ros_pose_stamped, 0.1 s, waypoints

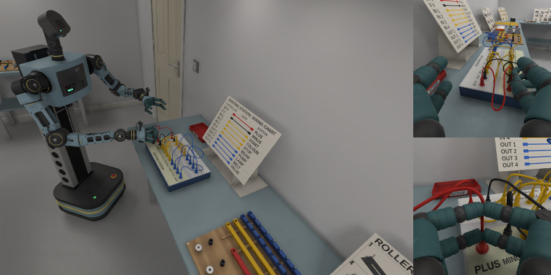R 648 -1 101, 86 50 -7, 50 -87 0, 0, tips 19 -4 109, 19 6 109, -19 6 109, -19 -7 108. L 574 133 198, 86 -50 -7, -50 -86 0, 85, tips 19 51 131, 19 -50 131, -19 -50 131, -19 50 131. Base. Camera 1131 -974 862, -16 80 -58, 96 26 9
right_pose: {position: {x: 0.6480, y: -0.0009, z: 0.1014}, orientation: {x: -0.708, y: -0.190, z: -0.657, w: 0.177}}
right_gripper: {position: 0.0000}
right_thumb: {thumb_x: 0.0186, thumb_y: -0.0042, thumb_z: 0.1090}
right_index: {index_x: 0.0186, index_y: 0.0065, index_z: 0.1091}
right_middle: {middle_x: -0.0186, middle_y: 0.0065, middle_z: 0.1087}
right_ring: {ring_x: -0.0186, ring_y: -0.0068, ring_z: 0.1084}
left_pose: {position: {x: 0.5736, y: 0.1334, z: 0.1980}, orientation: {x: 0.706, y: -0.190, z: 0.658, w: 0.179}}
left_gripper: {position: 0.0848}
left_thumb: {thumb_x: 0.0185, thumb_y: 0.0505, thumb_z: 0.1312}
left_index: {index_x: 0.0186, index_y: -0.0504, index_z: 0.1309}
left_middle: {middle_x: -0.0186, middle_y: -0.0500, middle_z: 0.1309}
left_ring: {ring_x: -0.0186, ring_y: 0.0501, ring_z: 0.1307}
base: {forward: 0.0000, left: 0.0000, turn_left: 0.000}

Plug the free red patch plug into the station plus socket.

right_pose: {position: {x: 0.6475, y: -0.0012, z: 0.1022}, orientation: {x: -0.707, y: -0.190, z: -0.658, w: 0.177}}
right_gripper: {position: 0.0028}
right_thumb: {thumb_x: 0.0186, thumb_y: -0.0134, thumb_z: 0.1089}
right_index: {index_x: 0.0186, index_y: 0.0135, index_z: 0.1081}
right_middle: {middle_x: -0.0186, middle_y: 0.0135, middle_z: 0.1087}
right_ring: {ring_x: -0.0186, ring_y: -0.0138, ring_z: 0.1084}
left_pose: {position: {x: 0.5726, y: 0.1328, z: 0.1984}, orientation: {x: 0.706, y: -0.191, z: 0.658, w: 0.178}}
left_gripper: {position: 0.0837}
left_index: {index_x: 0.0186, index_y: -0.0503, index_z: 0.1310}
left_middle: {middle_x: -0.0186, middle_y: -0.0503, middle_z: 0.1307}
left_ring: {ring_x: -0.0186, ring_y: 0.0501, ring_z: 0.1308}
base: {forward: 0.0002, left: 0.0000, turn_left: 0.000}
